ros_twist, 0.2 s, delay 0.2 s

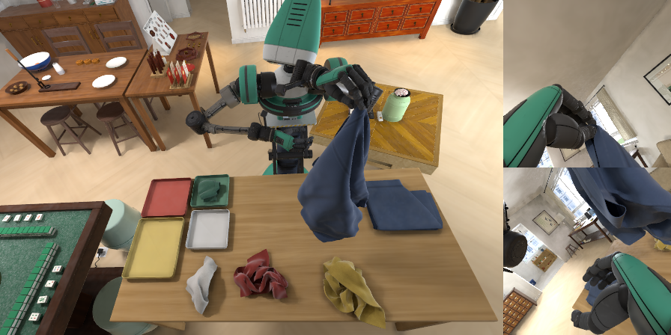R 324 39 359, -38 91 -16, 92 38 2, 48, tips 15 15 124, 21 78 126, 4 79 125, -12 79 121, -28 80 110. L 605 96 726, 76 53 -38, -31 -21 -93, 0, tips 15 -41 125, 20 -53 126, 4 -50 126, -13 -47 121, -28 -49 109. Base. Camera 1068 -118 1108, -61 -8 -79, -1 100 -9

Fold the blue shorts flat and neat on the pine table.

right_twist: {linear: {x: 0.124, y: 0.006, z: -0.054}, angular: {x: -0.60, y: 0.04, z: -0.63}}
right_gripper: {position: 0.048}
right_thumb: {thumb_x: 0.000, thumb_y: 0.000, thumb_z: 0.000}
right_index: {index_x: 0.000, index_y: 0.000, index_z: 0.000}
right_middle: {middle_x: 0.000, middle_y: 0.000, middle_z: 0.000}
right_ring: {ring_x: 0.000, ring_y: 0.000, ring_z: 0.000}
right_little: {little_x: 0.000, little_y: 0.000, little_z: 0.000}
left_twist: {linear: {x: 0.000, y: 0.000, z: 0.000}, angular: {x: 0.00, y: 0.00, z: 0.00}}
left_gripper: {position: 0.000}
left_thumb: {thumb_x: 0.000, thumb_y: 0.000, thumb_z: 0.000}
left_index: {index_x: 0.000, index_y: 0.000, index_z: 0.000}
left_middle: {middle_x: 0.000, middle_y: 0.000, middle_z: 0.000}
left_ring: {ring_x: 0.000, ring_y: 0.000, ring_z: 0.000}
left_little: {little_x: 0.000, little_y: 0.000, little_z: 0.000}
cmd_vel: {linear: {x: 0.000, y: 0.000}, angular: {z: 0.00}}
